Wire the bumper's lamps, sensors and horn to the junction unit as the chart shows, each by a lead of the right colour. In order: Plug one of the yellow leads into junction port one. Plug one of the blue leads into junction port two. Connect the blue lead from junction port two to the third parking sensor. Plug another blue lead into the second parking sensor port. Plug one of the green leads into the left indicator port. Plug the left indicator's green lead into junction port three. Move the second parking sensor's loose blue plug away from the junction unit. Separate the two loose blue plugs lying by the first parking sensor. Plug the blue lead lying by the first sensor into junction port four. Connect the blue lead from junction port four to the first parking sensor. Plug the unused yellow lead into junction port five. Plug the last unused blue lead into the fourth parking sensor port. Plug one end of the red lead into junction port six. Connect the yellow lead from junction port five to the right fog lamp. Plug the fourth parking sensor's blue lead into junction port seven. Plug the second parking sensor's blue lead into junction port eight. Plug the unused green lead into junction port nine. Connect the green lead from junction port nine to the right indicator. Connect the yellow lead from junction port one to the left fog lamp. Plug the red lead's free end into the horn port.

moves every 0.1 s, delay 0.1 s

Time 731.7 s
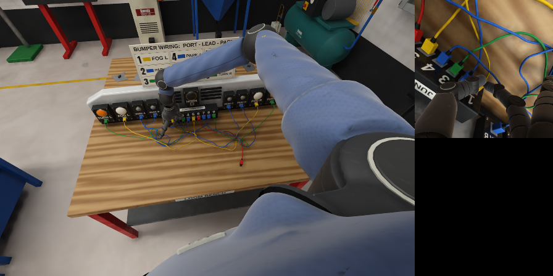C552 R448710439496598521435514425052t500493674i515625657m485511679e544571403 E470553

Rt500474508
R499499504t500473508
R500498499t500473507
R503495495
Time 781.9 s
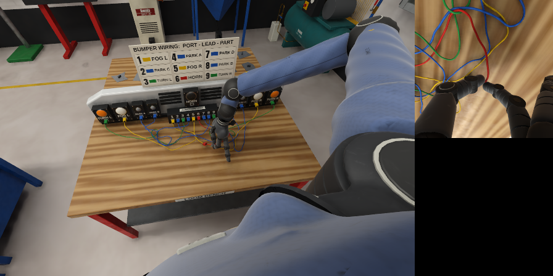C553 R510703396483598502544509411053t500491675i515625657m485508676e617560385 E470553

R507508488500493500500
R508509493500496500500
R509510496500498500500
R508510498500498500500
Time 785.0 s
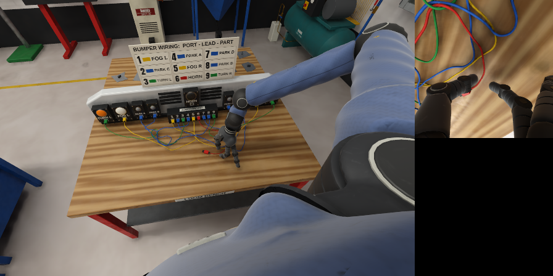C553 R518710391482598500556510418075t500476676i515625657m485522678e623562382 E470553

R469497502498524505500
R467499503499525506500
R473499501499521506500
R480498501500515505500
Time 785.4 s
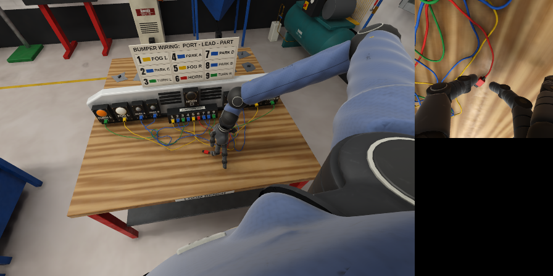C553 R507708392476597504526510404075t500476676i515625657m485522678e619564384 E470553

R491498499
R497498499501502501500
hold
hold
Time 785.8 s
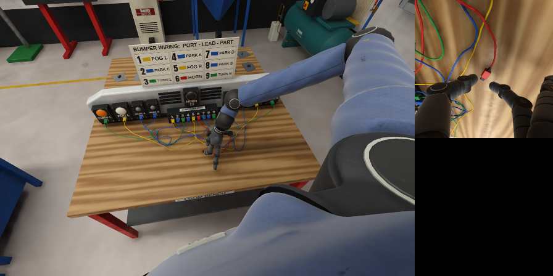C553 R501708393473596507512511401075t500476676i515625657m485522678e618566384 E470553

R501508496500500500500
R502517494e496507501
R501519495
R500514498
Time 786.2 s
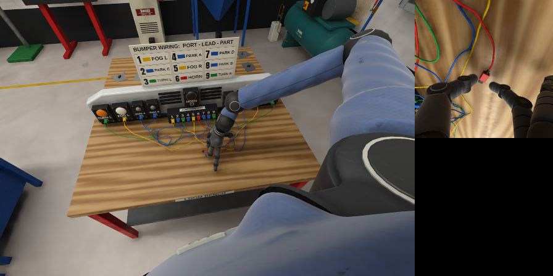C553 R502712392473596507512511401075t500476676i515625657m485522678e617568385 E470553

R500507498
hold
R500499498
hold
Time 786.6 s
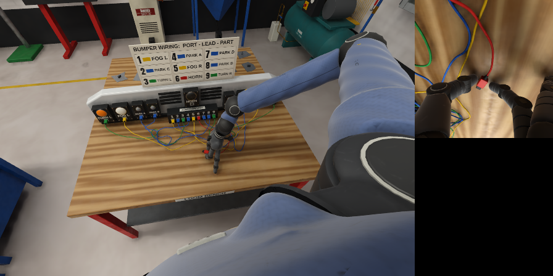C553 R502716392473596507512511401075t500476676i515625657m485522678e616570385 E470553

Rt500508500m500499500
Rm500492501
hold
Rm500492501
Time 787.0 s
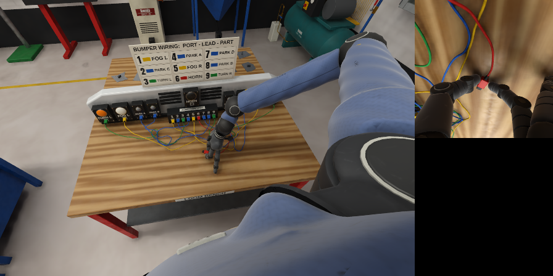C553 R502716392472596507512511401067t500482677i515625657m485519679e616570385 E470553

Rt500503500m500491500
Rt500505500m500490499
Rt500507499m500489497
Rt500509498m500491496
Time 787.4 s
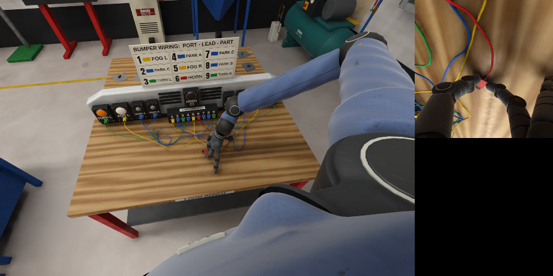C553 R502716392472596507512511401065t500482678i515625657m485515680e616570385 E470553

Rt500510496m500496497
Rt500511494m500499497
Rt500511493m500500498
Rt500509493m500497497
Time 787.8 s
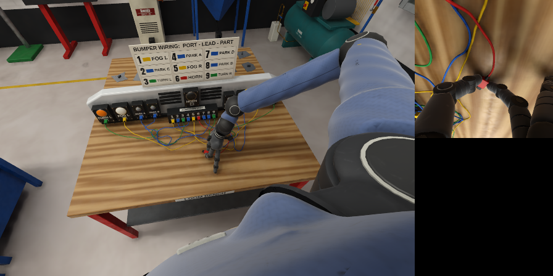C553 R502716392472596507512511401063t500486676i515625657m485518679e616570385 E470553

Rt500505496m500492496
Rt500501499m500487495
R499498499
R499490499
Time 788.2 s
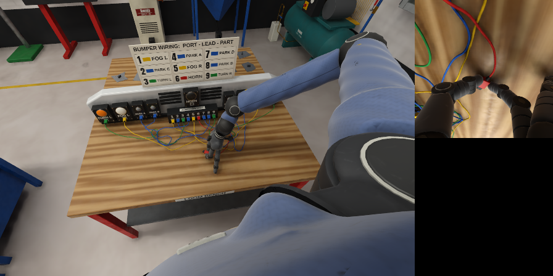C553 R502716392472596507512511401063t500486674i515625657m485519678e616570385 E470553

R499480499
R500475498
R500475498
R500484499500501500500
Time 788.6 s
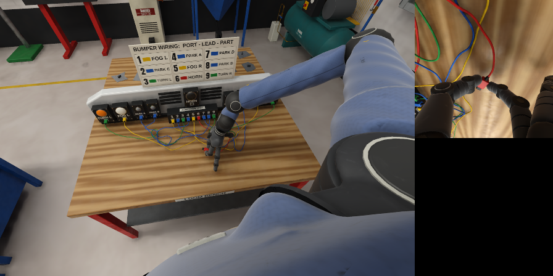C553 R502708391472596508512511401064t500485675i515625657m485517678e618567384 E470553

R499493500
hold
hold
hold
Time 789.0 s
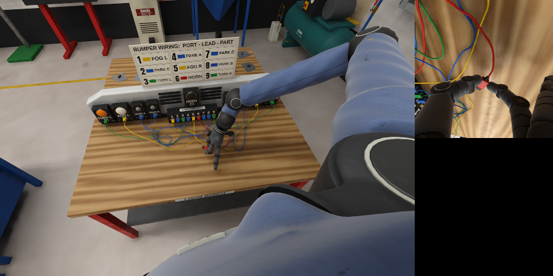C553 R502706392472596508511511401064t500485675i515625657m485517678e619566383 E470553

R498494504500505500500
R495488511500511500500e497494503
R493485517500516500500
R493484519500518499500
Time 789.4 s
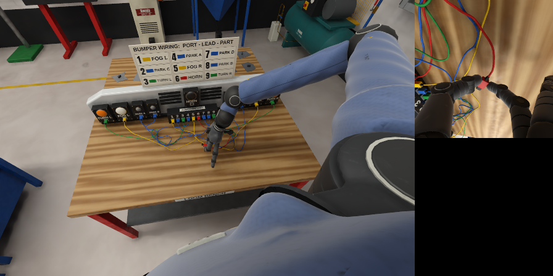C553 R501703395473596511501511401064t500485675i515625657m485517678e618565384 E470553

R493483520500519499500
R493482521500519500500
R492483520500519500500
R492483521500519500500
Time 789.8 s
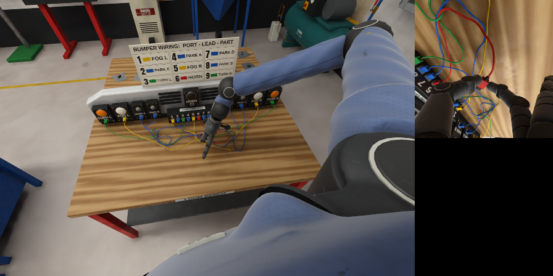C553 R498696405477596517473511404064t500485675i515625657m485517678e615563386 E470553

R490483524500519500500e483494509
R489483528500520500500e482494510
R486482534499521501500e478493511
R484482539499521501500
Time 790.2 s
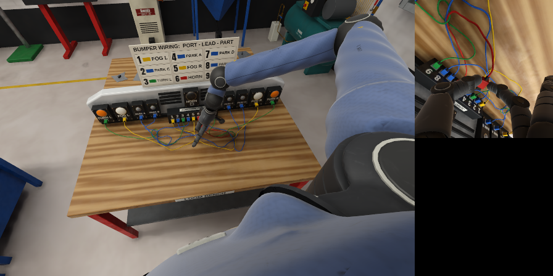C553 R494690416482596522446509416064t500485675i515625657m485517678e609560390 E470553

R483483542499521502500
R485486540499520502500
R488494536500514501500
R491502532500508500500
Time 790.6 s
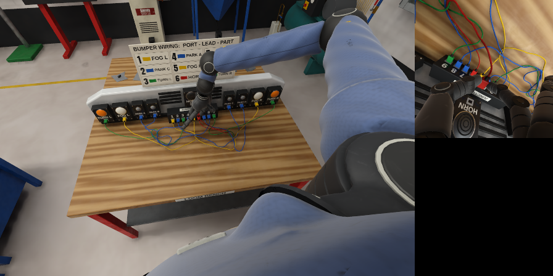C553 R488684434486596525424506436064t500484675i515625657m485517678e599558394 E470553

R494509527500504500500e485506505
R495510522e488505504
R497507511e494504502
R499501502e500503500
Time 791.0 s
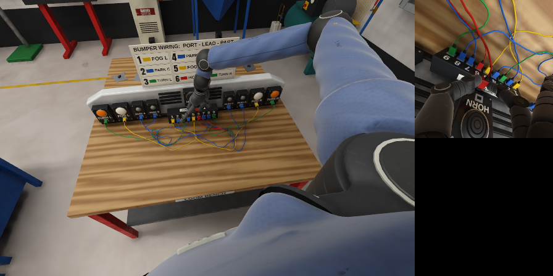C553 R485688446488596525420505440064t500484675i515625657m485517678e592560396 E470553

Re500500500
R500498498501500500500
hold
hold
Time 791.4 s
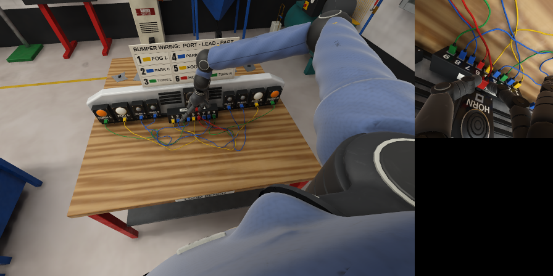C553 R485689446488596525421506440064t500484675i515625657m485517678e592560397 E470553

hold
hold
hold
hold
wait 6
